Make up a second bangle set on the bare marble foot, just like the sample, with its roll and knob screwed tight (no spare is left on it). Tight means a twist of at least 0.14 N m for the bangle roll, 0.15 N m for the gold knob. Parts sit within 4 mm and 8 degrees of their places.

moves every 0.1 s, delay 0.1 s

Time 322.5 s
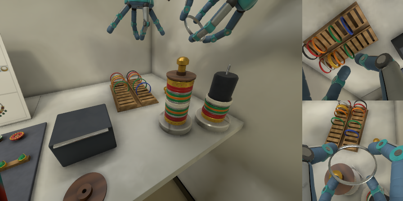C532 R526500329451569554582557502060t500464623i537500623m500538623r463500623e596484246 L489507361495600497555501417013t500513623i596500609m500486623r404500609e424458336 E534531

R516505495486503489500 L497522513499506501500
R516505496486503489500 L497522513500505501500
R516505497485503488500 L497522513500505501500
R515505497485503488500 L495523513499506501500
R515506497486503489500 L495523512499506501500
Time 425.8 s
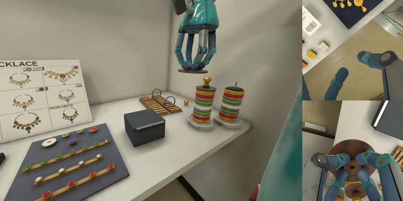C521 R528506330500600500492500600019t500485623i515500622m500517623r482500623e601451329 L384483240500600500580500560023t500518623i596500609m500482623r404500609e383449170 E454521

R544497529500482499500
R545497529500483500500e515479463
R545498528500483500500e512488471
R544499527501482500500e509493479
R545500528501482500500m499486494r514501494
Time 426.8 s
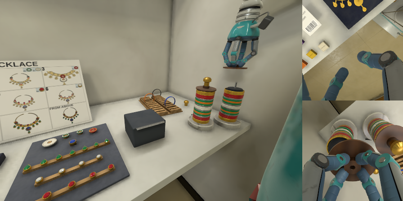C521 R579507363500600500431500573019t500485623i515500622m500517623r482500623e614436303 L384484240500600500580500560023t500518623i596500609m500482623r404500609e383449170 E454521

R511528506500495500500i490501495m498486493r513501494
R504520501i490501495m498486493r513501494
R501510498i490501495m498486493r513501494
Ri491501495m498486493r514501493
Ri491501495m498486493r514501493
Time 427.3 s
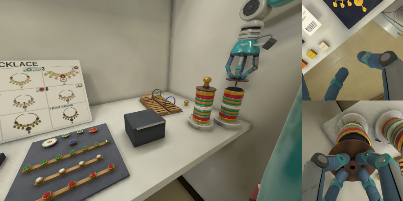C521 R583519366500600500427500568019t500485623i515500622m500517623r482500623e614438305 L384484240500600500580500560023t500518623i596500609m500482623r404500609e383449170 E454521

Ri491501496m498486493r514501494
Ri491501496m498486493r513501494
R500500498i491501496m498486493r513501494
R499502497i491501496m498486493r514501494
R500504498i491501496m498485493r514501494
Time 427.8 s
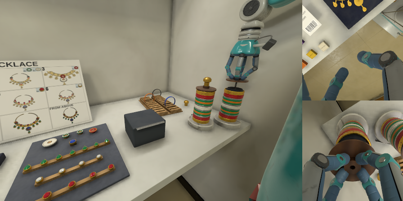C521 R583519365500600500427500568019t500485623i515500622m500517623r482500623e613438305 L384484240500600500580500560023t500518623i596500609m500482623r404500609e383449170 E454521

R500504499i491502496m498485493r514501494
R500502500i491502496m498485493r513502494
Rt500508496i491502496m498485493r514502493
Ri491502496m498485493r514502493
Ri491502496m498485493r514502493
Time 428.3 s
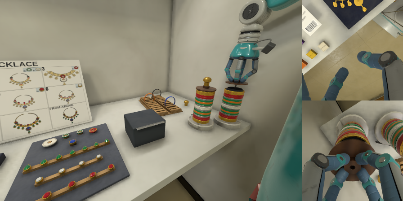C521 R583521365500600500427500568019t500485623i515500622m500517623r483500623e613438306 L384484240500600500580500560023t500518623i596500609m500482623r404500609e383449170 E454521

R501500499i491502495m498485492r513502493
R501504500i491502495m498485492r513502493
R500509500i491502496m498485493r513502494
R500511500i491502496m498485493r514502494
R501509499i491502496m498485493r514502494
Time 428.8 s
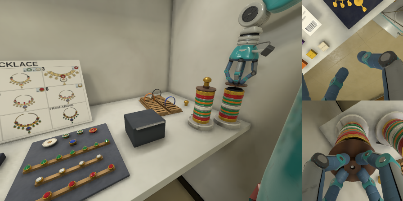C521 R583525365500600500427500568019t500485623i515500622m500517623r482500623e613439307 L384484240500600500580500560023t500518623i596500609m500482623r404500609e383449170 E454521

R501504498i491502496m498485493r514502493
Ri491502496m498485493r514502493
R500499499i491502496m498485492r513502493
Ri491502496m498485492r513502493
Rt500506497i493501497m498489494r510501495
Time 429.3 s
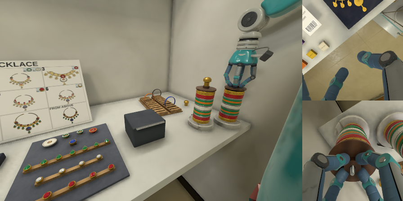C521 R583527365500600500427500568018t500485623i515500622m500517623r483500623e613439308 L384484240500600500580500560023t500518623i596500609m500482623r404500609e383449170 E454521

Rt500502499i498501499m499496499r504501499
R501499500t500499500i501500500m500501500r499500500
Rt500498500i502500500m500502500r498500500
Rt500497500i503500500m500503500r497500500
Rt500496500i504500500m500504500r496500500
Rt500486500i511500500m500512500r488500500
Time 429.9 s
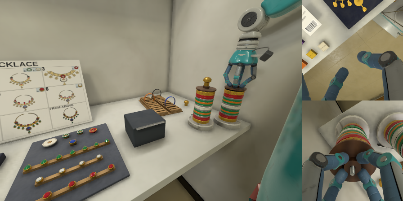C521 R583527365500600500427500568023t500483623i518500622m500520623r480500623e613439308 L384484240500600500580500560023t500518623i596500609m500482623r404500609e383449170 E454521

Rt500485500i511500500m500514500r486500500
Rt500486500i509500501m500513500r487500500
Rt500491500m500509500r490500500
R500497500t500500501m500502501r498500501
R500486500t500505499i497500499m500495499r505500499
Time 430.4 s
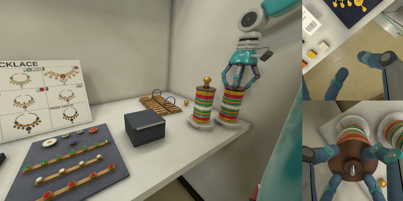C521 R583527365500600500427500568056t500465623i528500623m500534623r465500623e613439308 L384484240500600500580500560023t500518623i596500609m500482623r404500609e383449170 E454521

R500475500t500509498i491500497m500488498r513500498
R500472499t500510497i487500495m500485496r515500496
R500477500t500499501i503500501m500501501r499500501
R501486501t500497502i508500503m500505502r495500502
hold
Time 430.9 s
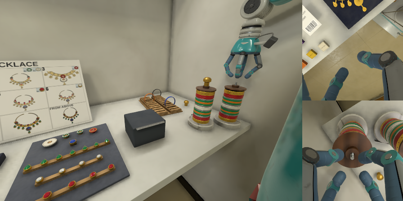C521 R583516365500600500427500568039t500473622i522500621m500525622r475500622e614437304 L384484240500600500580500560023t500518623i596500609m500482623r404500609e383449170 E454521

Ri505500501
hold
hold
hold
R496486506t500497500i503500500m500503500r497500500
R492475514500498500500
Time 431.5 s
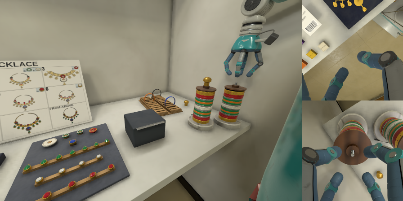C521 R583515365500600500427500568045t500471623i529500623m500529623r471500623e614437304 L384484240500600500580500560023t500518623i596500609m500482623r404500609e383449170 E454521

R485478526500492500500
R479487535500487500500
R475495541500485500500
R473498542500484500500
R472499542500484500500
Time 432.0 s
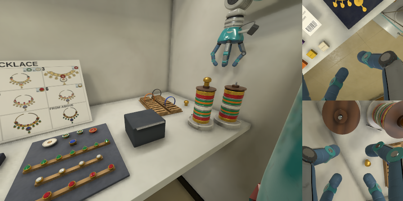C521 R572507383500600499415500552051t500468623i532500623m500532623r468500623e606448322 L384484240500600500580500560023t500518623i596500609m500482623r404500609e383449170 E454521

R473499542501485500500
R475500544501485500500
R476502544501485500500
R477511539501486500500
R480521533501487499500
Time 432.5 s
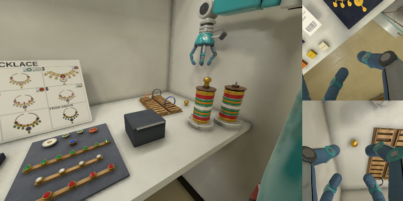C521 R558509406499600499403499525051t500468623i532500623m500532623r468500623e585464342 L384484240500600500580500560023t500518623i596500609m500482623r404500609e383449170 E454521

R487532523501492499500
R494540513501497500500e483517507
R499544505
R500545501
R499546499
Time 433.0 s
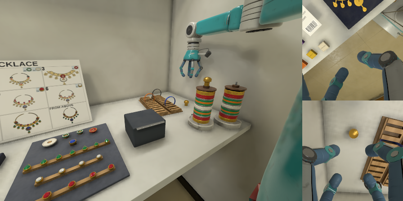C521 R552530415500600499401500515051t500468623i532500623m500532623r468500623e575475347 L384484240500600500580500560023t500518623i596500609m500482623r404500609e383449170 E454521

R500544499
R500537499
R500528499
R500515499
R500504499
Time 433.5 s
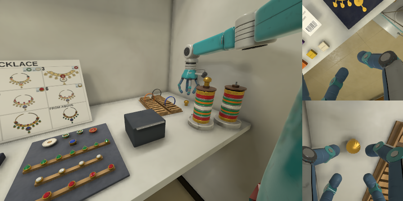C521 R552551415500600500401500515051t500468623i532500623m500532623r468500623e573484347 L384484240500600500580500560023t500518623i596500609m500482623r404500609e383449170 E454521

hold
hold
hold
hold
R501506499
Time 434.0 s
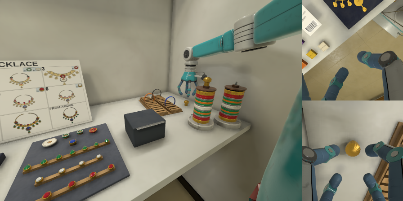C521 R552551415500600500401500516051t500468623i532500623m500532623r468500623e573484347 L384484240500600500580500560023t500518623i596500609m500482623r404500609e383449170 E454521

R502514499
R501518499
R501518498
R501515498
R501511499
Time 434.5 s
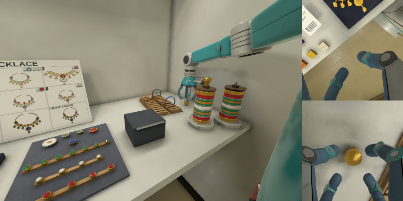C521 R552560414500600500401500516051t500468623i532500623m500532623r468500623e571489347 L384484240500600500580500560023t500518623i596500609m500482623r404500609e383449170 E454521

R501505500
hold
hold
hold
Rt500508500i492500500m500492500r508500500
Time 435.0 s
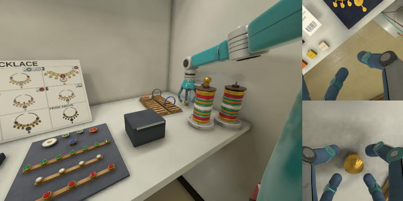C521 R552563415500600500401500516051t500468623i532500623m500532623r468500623e570491347 L384484240500600500580500560023t500518623i596500609m500482623r404500609e383449170 E454521

Rt500512500i488500500m500488500r512500500
Rt500512500i488500500m500488500r512500500
Rt500512500i488500500m500488500r512500500
Rt500507500i492500500m500492500
Rt500505498i492500497m500492497r507500497
